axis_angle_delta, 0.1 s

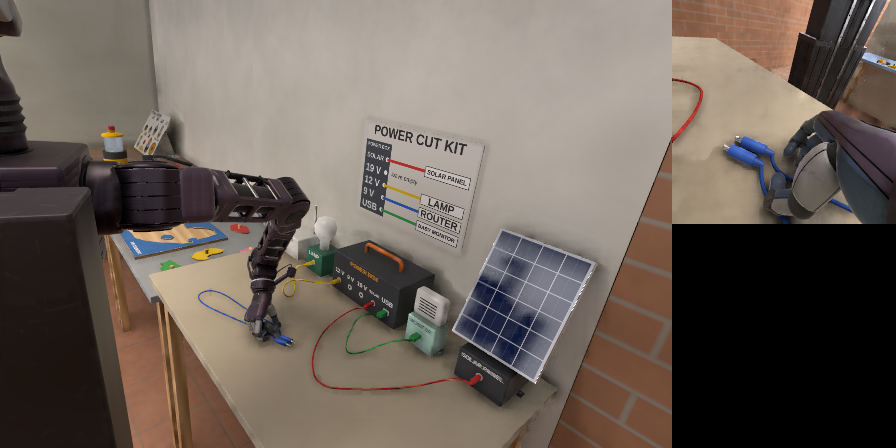R 253 -387 1, -35 -31 -88, -70 71 3, 12, tips 14 22 91, 14 57 92, 6 37 62, -8 34 55, -18 33 50. Base. Camera -529 -227 639, 86 -34 -37, -34 -94 8

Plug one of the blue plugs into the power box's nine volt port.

position: 0.0 0.0 -0.4; rotation: -0.36 -0.92 0.12 0.2; gripper: 1.3; thumb: 0.0 0.0 0.0; index: 0.0 0.0 0.1; middle: 0.0 0.0 0.0; ring: 0.0 0.0 0.0; little: 0.0 0.0 -0.1
base: 0.0 0.0 0.0
